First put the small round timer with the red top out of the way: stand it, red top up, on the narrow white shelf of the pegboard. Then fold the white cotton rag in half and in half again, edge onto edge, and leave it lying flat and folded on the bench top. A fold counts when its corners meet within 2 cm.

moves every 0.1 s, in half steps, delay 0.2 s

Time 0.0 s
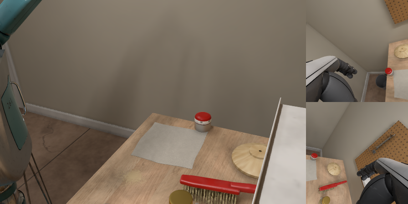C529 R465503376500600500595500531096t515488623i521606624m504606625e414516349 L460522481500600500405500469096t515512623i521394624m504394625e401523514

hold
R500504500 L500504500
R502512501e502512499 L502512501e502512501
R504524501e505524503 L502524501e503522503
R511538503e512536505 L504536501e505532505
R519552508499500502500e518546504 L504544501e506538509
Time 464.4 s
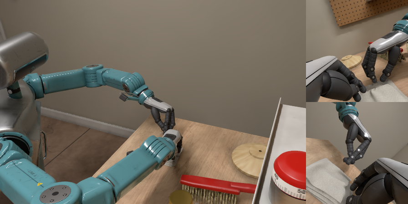C529 R509650436516591537537460584011t515534625i521560625m504560625e450609342 L504644456510585449408528529000t513441618i522451625m505459620e429624542

L542510481505502505500t502514506
L538512478503502503500
L531514477503502503500e514494449
L521520478
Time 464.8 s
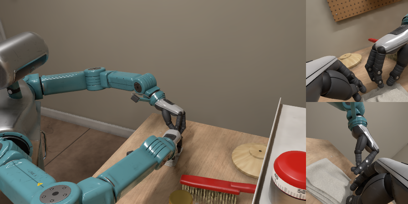C529 R509651436516591537537460584011t515534625i521560625m504560625e450609342 L513646452506587452408523532000t513441618i521451625m505459621e433623531

L512522482e506494476
L507520486
L504514491e502494491
hold
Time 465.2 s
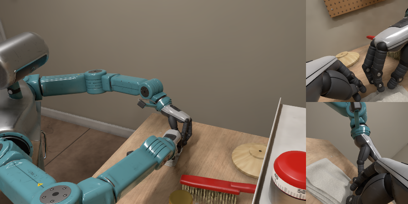C529 R509650436516591537537460584011t515534625i521560625m504560625e450609342 L517650448504588453408522533000t513441618i521451625m505459621e435622523

L502502499
hold
hold
hold
hold
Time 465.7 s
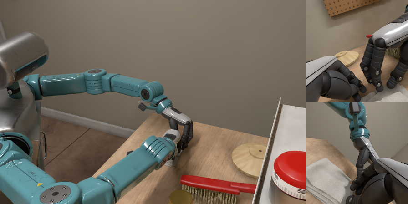C529 R509650436516591537537459584011t515534625i521560625m504560625e450609342 L517652447504588453408522532000t513441618i521451625m505459621e435622521

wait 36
L500504500
L501506498
L501506498
L501506498
L499504498t503504503i499509497m500498503
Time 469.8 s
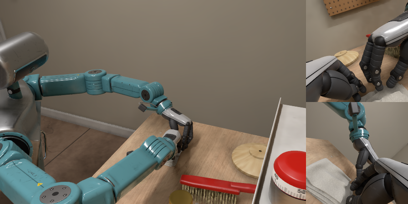C529 R509651436516591537537460584011t515534625i521560625m504560625e450609342 L517653447504588453408522532000t513441618i521451625m505459621e435622521

Lt503502503i499510496
hold
Li498508497
hold
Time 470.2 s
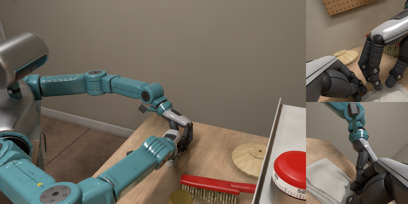C529 R509651436516591537537460584011t515534625i521560625m504560625e450609342 L517653447504588453408522532000t514440620i523452625m505459622e435623521

hold
L500502500
L500504500
L500506500
L500506500
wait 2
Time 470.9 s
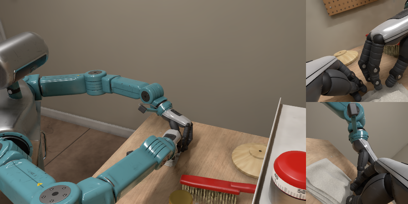C529 R509650436516591537537460584011t515534625i521560625m504560625e450609342 L517654447505588453408522532000t514441620i523451625m505459622e435623521

L500506500
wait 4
R501504502
R501508502
R501508502
R500506500
R500504500
hold
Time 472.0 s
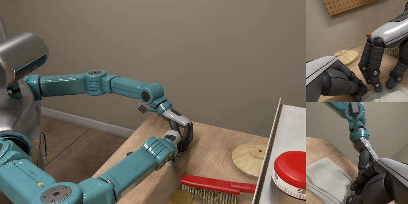C529 R509652437516591537537459584011t515534625i521560625m504560625e450609342 L517654447505588453408522532000t514441620i523451625m505460622e435623521

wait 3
R500502500
R500504500
hold
R502504499
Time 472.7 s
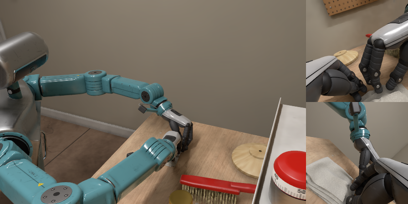C529 R509652437516591537537459584011t515534625i521560625m504560625e450609342 L517654447505588453408522532000t514441620i523451625m505459622e435623521

hold
Rt500499500
R499504498
hold
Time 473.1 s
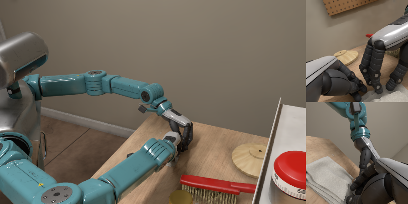C529 R509653437516591537537459584010t515534624i521560625m504560625e450610342 L517654447505588453408522532000t514441620i523451625m505459622e435623521

R499502496
R499502496t499497500
R499502496
R499502496
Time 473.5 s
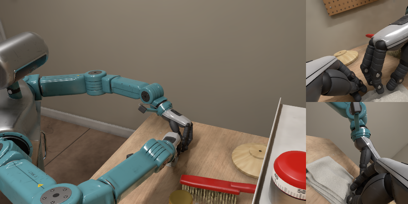C529 R509653436516591537537460584010t515535624i521560625m504560625e450610342 L517654447505588452408522532000t514441620i523451625m505459622e435623521

R499502496t500496501
hold
R499502498
Rt500496501
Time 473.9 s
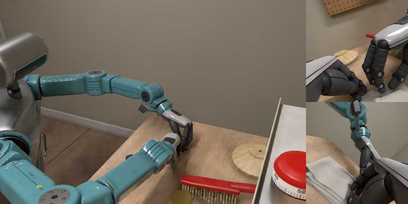C529 R509653435517591537537459583010t515535624i521560625m504560625e449610341 L517654447505588453408522532000t514441620i523451625m505459622e435623521

hold
Rt500495502
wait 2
Rt500494501
Rt500494501
hold
Rt500494501
hold
Rt500493501
hold
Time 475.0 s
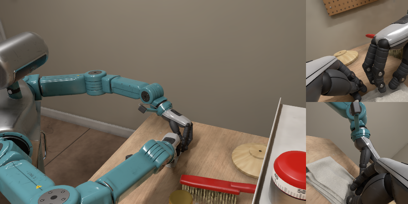C529 R509653435517591537537459583011t515534624i521560625m504560625e449610341 L517654447505588452408522532000t514441620i523451625m505459622e435623521

hold
Rt500494502
hold
hold
hold
hold
hold
hold
Rt500493501
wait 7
R499504498
R499504496
R498504494
R499502496
R499502496
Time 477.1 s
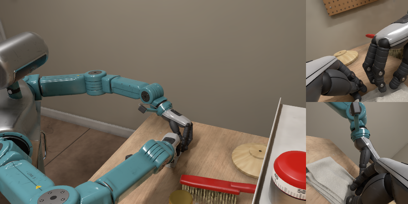C529 R509653435517591537537459583011t515533624i521560625m504560625e449610341 L517654447505588452408522532000t514441620i523451625m505459622e435623521

R499504496t500494501
R499504496
hold
hold
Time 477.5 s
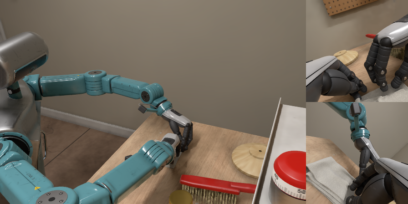C529 R508652434517591537537459584012t515533625i521560625m504560625e448611340 L517654447505588452408522532000t514441620i523451625m505459622e435623521

hold
hold
hold
hold
Rt500495501
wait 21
R499502498t500496501
R499502496
hold
R501502496
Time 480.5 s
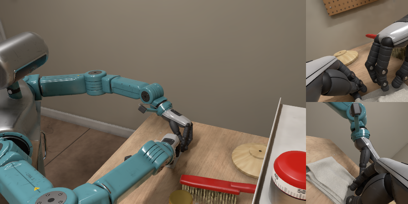C529 R508653434516591537537459584012t515533624i521560625m504560625e448611340 L517654447505588452408522532000t514441620i523451625m505459622e435623521

hold
hold
R499502498
R499502496
hold
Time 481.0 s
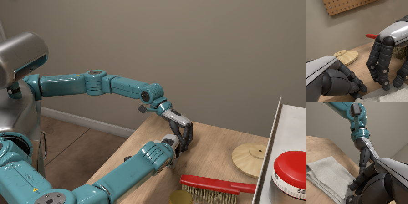C529 R508653433516591537537459584011t516533624i521560625m504560625e448611340 L517654447505588452408522532000t514441620i523451625m505459622e435623521

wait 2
Rt499495500
hold
Rt499495501
hold
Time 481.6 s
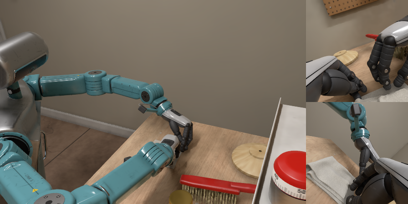C529 R508653433516591537537459584012t515533624i521560625m504560625e447611339 L517654447505588452408522532000t514441620i523451625m505459622e435623521

hold
Rt499496501
hold
hold
hold
hold
hold
Rt499497501
hold
hold
hold
hold
hold
hold
hold
hold
hold
hold
hold
hold
hold
hold
Rt499497500
hold
hold
hold
hold
Rt499497501
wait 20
Rt499498501
hold
hold
hold
hold
Rt500497500
hold
hold
hold
hold
hold
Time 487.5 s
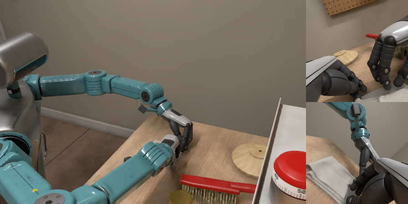C529 R508653433516591537537459584011t515533624i521560625m504560625e447611339 L517654447505588453408522532000t514441620i523451625m505459622e435623521

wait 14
Rt499497501
hold
L500500500
L502500499
Rt500497501 L504500499
L506500498
L505496497
L504496493
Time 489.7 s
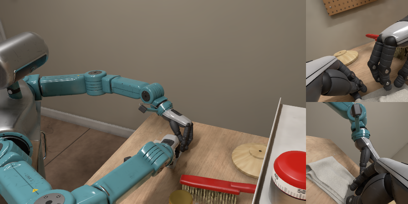C529 R508652433516591537537460584011t515533625i521560625m504560625e447611339 L518653447504588453408522532000t514441620i523451625m505459622e435623520

L501496489
L496498486
L494498485
Rt499497500 L495502487
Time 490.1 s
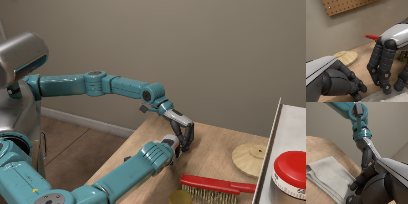C529 R508652433516591537537460584011t515533625i521560625m504560625e447611339 L518653445504588453408522532000t514441620i523451625m505459622e435622518

L496504491
L497506495
L498506499t501516504i498499500m499490503
L500506500t502504501i497508497m500498502
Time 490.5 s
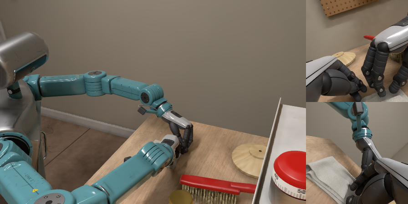C529 R508653433516591537537460584012t515533624i521560625m504560625e447611339 L517653442504588453408522532000t514441620i523451625m505459622e435622518

Lt502502501i497510496m500498502
L500504500m500498502
hold
hold
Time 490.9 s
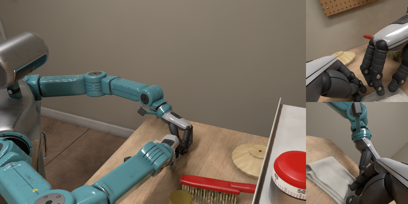C529 R508653433516591537537460584012t515533624i521560625m504560625e447611339 L517654442504588453408522532000t513441620i522452625m505460622e435623518

hold
hold
hold
hold
L500506500
hold
hold
hold
hold
hold
hold
hold
Rt500498501
hold
hold
hold
hold
hold
hold
hold
hold
hold
Rt499497500
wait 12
Rt500498501
hold
hold
hold
hold
hold
hold
hold
hold
R499504498
R499504496
R501502496t500497500
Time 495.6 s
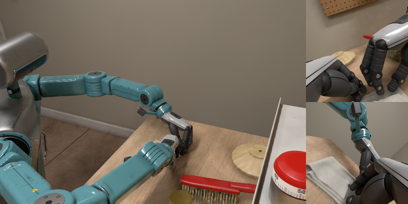C529 R508653433516591537537460584011t515534625i521560625m504560625e447611339 L517654442505588453408522532000t513441620i522452625m505460622e435623518

R501502496
R499502496
R499502496t499496501
hold
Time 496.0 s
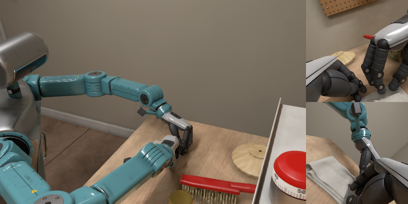C529 R508653432516591537537460584011t515534624i521560625m504560625e447611339 L517654442505588453408522532000t513441620i522452625m505460622e435623518

R499502498
hold
hold
hold
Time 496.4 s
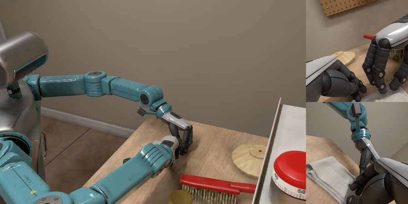C529 R507653431516591537537459584011t515534624i521560625m504560625e446612338 L517654442505588453408522532000t513441620i522452625m505460622e435623518

hold
hold
hold
Rt500495501
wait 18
Rt500495502
hold
hold
Rt500494501
R499504498
R499504496
R499502496
R499502496
R499502496
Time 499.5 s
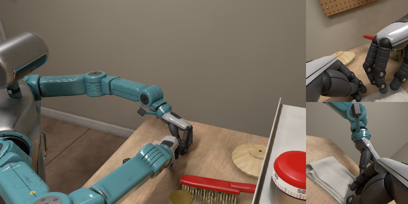C529 R507653431517591537537459583011t515534625i521560625m504560625e446612338 L517654442505588453408522532000t513441620i522452625m505460622e435623518

hold
hold
R502504499
Rt500494500
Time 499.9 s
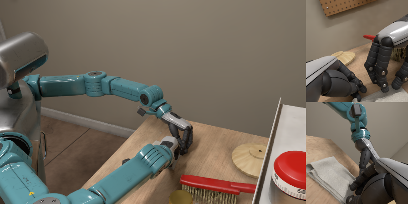C529 R507652430516591537537459583011t515533625i521560625m504560625e446612338 L517654442505588453408522532000t513441620i522452625m505460622e435623518

hold
hold
Rt499495501
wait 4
Rt499496501
hold
hold
hold
Rt499497501
hold
hold
hold
Rt498497501
R500502500
hold
Rt499497501
hold
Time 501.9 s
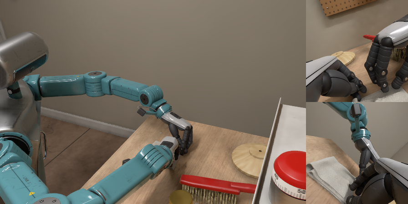C529 R507653430516591537537460584011t515533624i521560625m504560625e446612338 L517654442505588453408522532000t513441620i522452625m505460622e435623518

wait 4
Rt500496501
hold
R502498499
R502496499
R502492499
R500490500
R499492502t500500499
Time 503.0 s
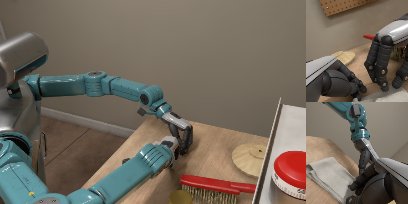C529 R507652430516591537537460584013t515532625i521560625m504560625e445612338 L517654442505588453408522532000t513441620i522452625m505460621e435623518

R494496508t500502499
R488498511t500503499
R485498514
R487500512
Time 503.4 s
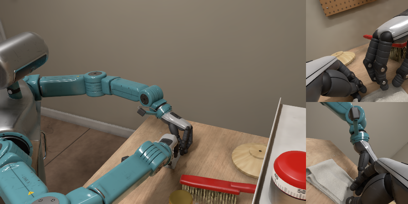C529 R506650431516591537537460584013t515532625i521560625m504560625e445611338 L517654442505588453408522532000t513441620i522452625m505460621e435623518

R488504509
R493506506
R497508503
R499508502
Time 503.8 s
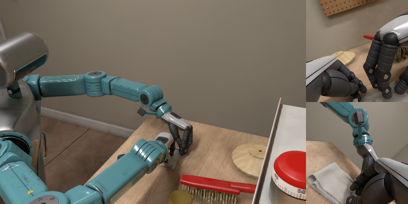C529 R503651433516591537537459584012t515533624i521560625m504560625e445611338 L517654442505588453408522532000t513441620i522452625m505460621e435623518

R500506500
R500504500
hold
hold
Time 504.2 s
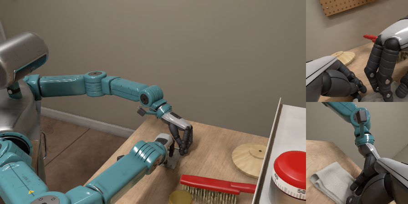C529 R503652433516591537537460584012t515533624i521560625m504560625e445611338 L517654442505588453408522532000t513441620i522452625m505460622e435623518

hold
R500502500
R500504500
R500506500
Rt501500500
R502506499
hold
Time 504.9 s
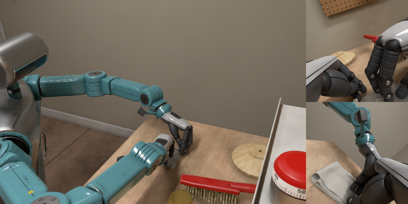C529 R503652433517591537537459583011t515534624i521560625m504560625e445611338 L517654442505588453408522532000t513441620i522452625m505460622e435623518

hold
R501504502t500498501
Rt500497501
hold
hold
Rt500496501
hold
hold
Rt500495501
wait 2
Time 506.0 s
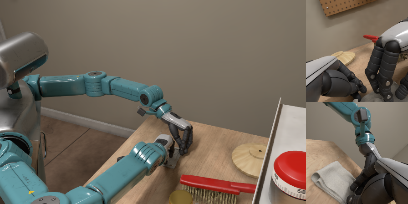C529 R503653434517591537537459583011t515534624i521560625m504560625e445611338 L517654442505588453408522532000t513441620i522452625m505460622e435623518

hold
Rt500495501
R500506500
hold
hold
Rt500494501
hold
Rt501494502
hold
hold
R500506500
hold
R500504500
Rt500493501
R500506500
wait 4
Rt500494501
L502500499
L502498499
L501496498
L499492496
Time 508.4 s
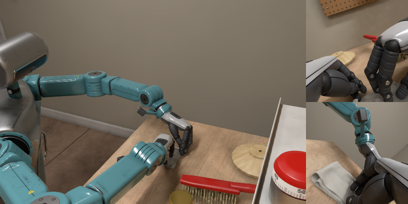C529 R503652434517591537537459583012t515533624i521560625m504560625e445611338 L517654442504588453408522532000t513441620i522452625m505460622e435623518

R500504500 L497488495
L491490498
L486492502
L485496506
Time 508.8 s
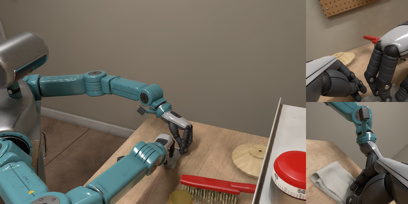C529 R503652434517591537537459583012t515533624i521560625m504560625e445611338 L516652442504588453408522532000t513441620i522452625m505460622e435622518

L487500505
Rt500495501 L491504504
L495506503
L499508502
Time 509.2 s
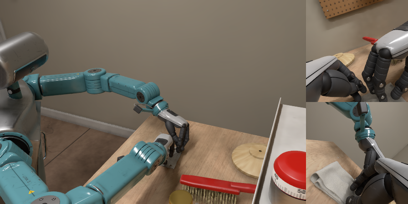C529 R503652434517591537537459583012t515533624i521560625m504560625e446611338 L513651442505588453408522532000t513441620i522452625m505460622e435621522

Rt499496501 L500508500
L500508500
L502506499
hold
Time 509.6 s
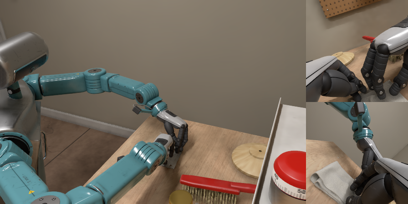C529 R503652434517591537537459583012t515533624i521560625m504560625e446611338 L513652443504588453408522532000t513441620i522452625m505460622e435621523

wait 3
Rt500496501 L500502500
hold
hold
L500504500
L503504503
